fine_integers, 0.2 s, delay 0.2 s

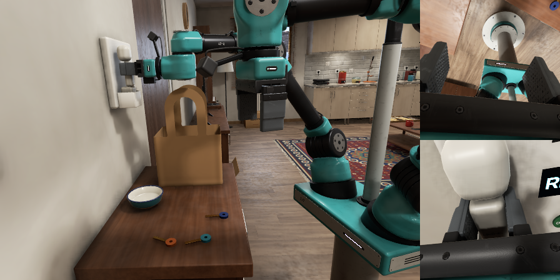R 817 -198 443, 97 -26 2, -26 -97 0, 34. L 564 279 340, 0 0 -100, 0 -100 0, 94. Camera 755 698 429, -22 -94 -27, -97 24 -5
81677,-19793,44318,20610,-2664,21004,3371,56408,27939,33954,31412,-7,9,9400

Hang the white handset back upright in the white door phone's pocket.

81871,-19763,43038,20875,-2738,20804,4771,56409,27941,33954,31411,-3,-1,9400
